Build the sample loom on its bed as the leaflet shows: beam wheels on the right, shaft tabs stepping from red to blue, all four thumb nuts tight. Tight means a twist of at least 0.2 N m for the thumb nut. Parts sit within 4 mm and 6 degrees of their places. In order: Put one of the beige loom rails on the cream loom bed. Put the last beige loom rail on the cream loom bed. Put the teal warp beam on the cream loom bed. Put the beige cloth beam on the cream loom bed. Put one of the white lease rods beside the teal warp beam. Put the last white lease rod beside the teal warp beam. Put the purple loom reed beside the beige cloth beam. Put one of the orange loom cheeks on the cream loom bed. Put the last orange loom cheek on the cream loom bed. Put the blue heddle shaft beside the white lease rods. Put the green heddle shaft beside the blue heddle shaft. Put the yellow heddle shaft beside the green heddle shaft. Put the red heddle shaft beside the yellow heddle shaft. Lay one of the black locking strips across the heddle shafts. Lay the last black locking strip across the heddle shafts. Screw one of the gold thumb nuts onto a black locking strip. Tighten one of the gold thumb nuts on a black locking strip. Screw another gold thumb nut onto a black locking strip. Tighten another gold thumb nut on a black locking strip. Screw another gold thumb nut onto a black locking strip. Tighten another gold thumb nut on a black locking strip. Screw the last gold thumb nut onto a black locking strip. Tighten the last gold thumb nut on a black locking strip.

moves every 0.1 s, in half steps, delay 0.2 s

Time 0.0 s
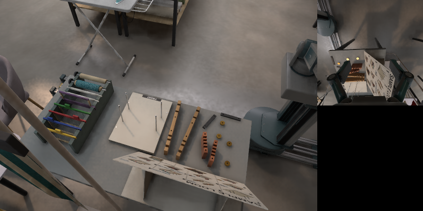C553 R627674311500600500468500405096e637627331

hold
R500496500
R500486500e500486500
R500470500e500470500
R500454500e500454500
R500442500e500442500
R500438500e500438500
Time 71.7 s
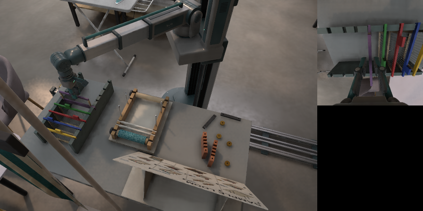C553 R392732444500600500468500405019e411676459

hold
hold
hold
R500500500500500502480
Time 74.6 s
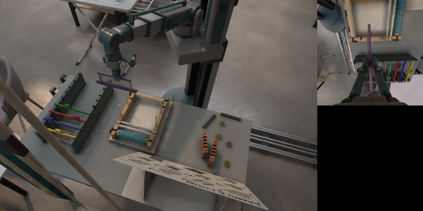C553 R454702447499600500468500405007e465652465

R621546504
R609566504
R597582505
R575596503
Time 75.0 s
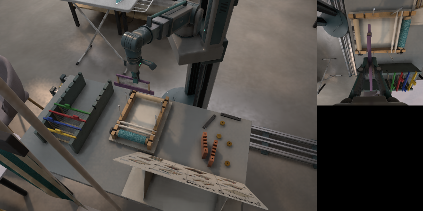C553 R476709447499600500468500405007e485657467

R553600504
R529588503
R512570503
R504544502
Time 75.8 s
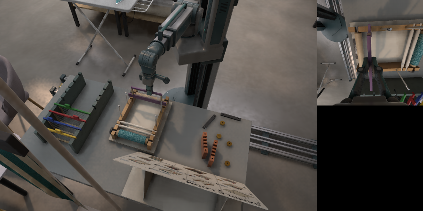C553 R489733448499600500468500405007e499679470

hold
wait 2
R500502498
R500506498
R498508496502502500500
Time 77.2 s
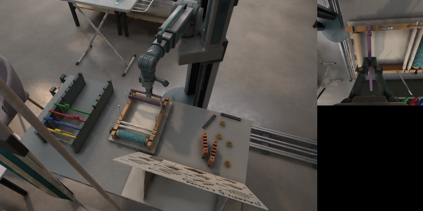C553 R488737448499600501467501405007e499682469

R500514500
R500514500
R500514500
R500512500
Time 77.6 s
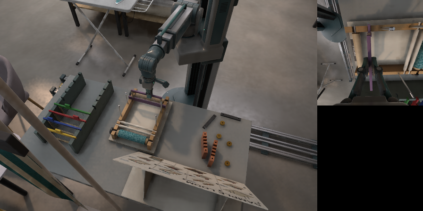C553 R488739448500600501467501405007e499683469

R500514498
R500512500
R500512500
R498512500498500500500
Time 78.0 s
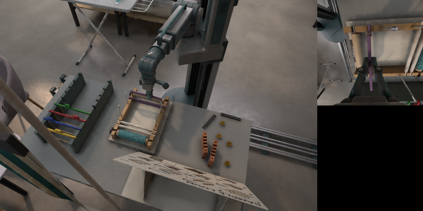C553 R488742448500600501467501405007e499685469

R498512500
R498510500
hold
hold
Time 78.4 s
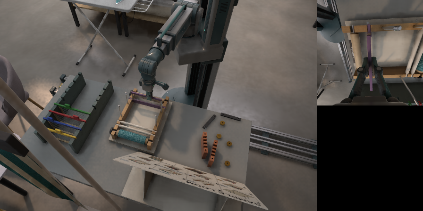C553 R488744448500600501468500405007e499687470

hold
R500500500500500500527
hold
hold
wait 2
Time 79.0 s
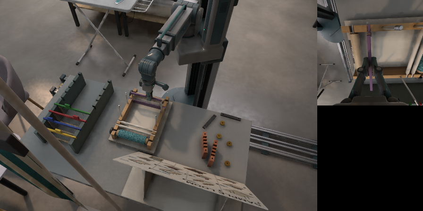C553 R488744448499600500468500405008e499688470

hold
R502498500
R504482498500496500500
R506462497500492500500
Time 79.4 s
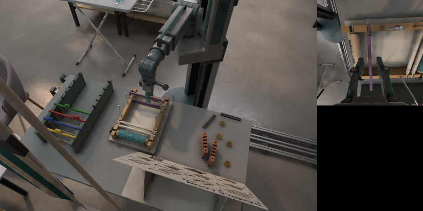C553 R488744448500600500468500405034e499688470

R511442489500476500500
R520432480500460500500
R535436468500446500500
R550444458500440500500
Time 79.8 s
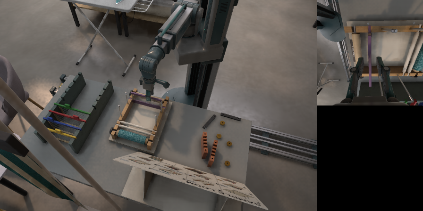C553 R489739447499600500473500404034e499683469

R562458445500438500500
R573468433502438500500
R580480428502440500500
R582490428500440498500
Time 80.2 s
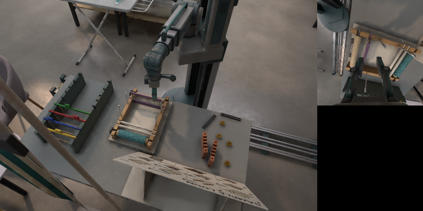C553 R496729441499600500506500400034e505675463

R582500428500440498500
R580508426500438498500
R582514424500438500500
R584518424500438500500
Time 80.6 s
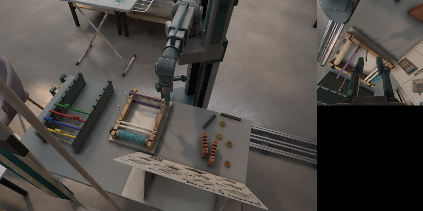C553 R510726428499600500541501409034e516673451

R588524422500438498500
R589532419500438498500
R591542417500438498500
R591546419500440500500
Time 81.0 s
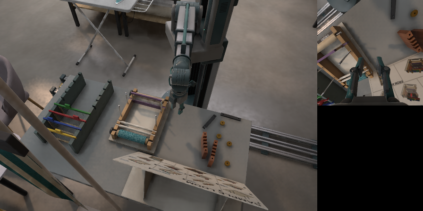C553 R524729415499600501572501430034e528675439

R590550421498440500500
R586554422498440498500
R584554424500446498500
R582552428500454498500
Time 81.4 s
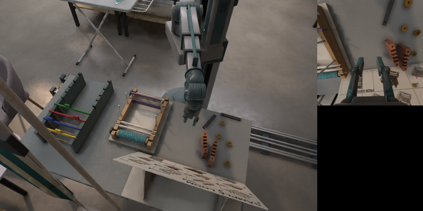C553 R540737401499600500592501461034e541681425

R570542440500468500500
R553532456
R531520474
R513512488
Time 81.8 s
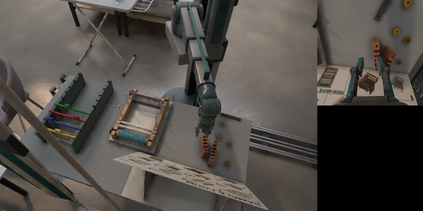C553 R554746388499600500599501489034e553689413

hold
hold
hold
R500516500
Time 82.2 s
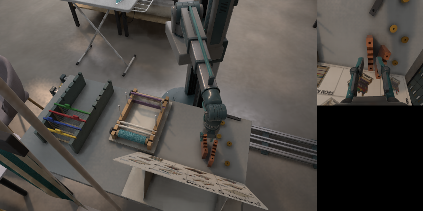C553 R558748385499600500600501491034e557691410

R502534500500500498500
R502552500
R502558500
R500554502
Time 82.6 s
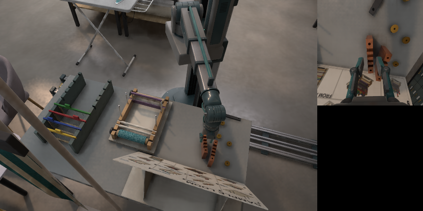C553 R558752385500600500600500491034e557693410

R500544502
R498526500
hold
hold
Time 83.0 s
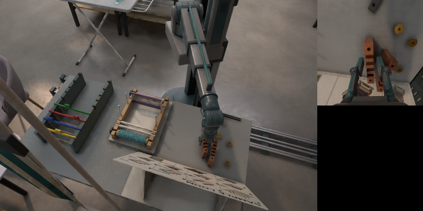C553 R558761385500600500600500491034e557701410

R500500500
hold
hold
R500500500500500500466
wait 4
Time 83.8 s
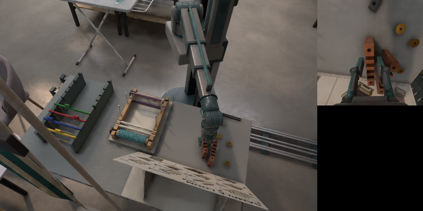C553 R558762385500600500600500491032e556703410

hold
hold
hold
R498490502
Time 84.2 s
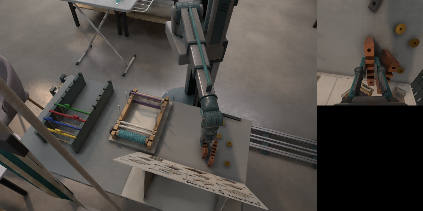C553 R558762385500600500600500491017e556703410

R494474503
R479452510500502500500
R458434523500506500500
R436422536500508500500
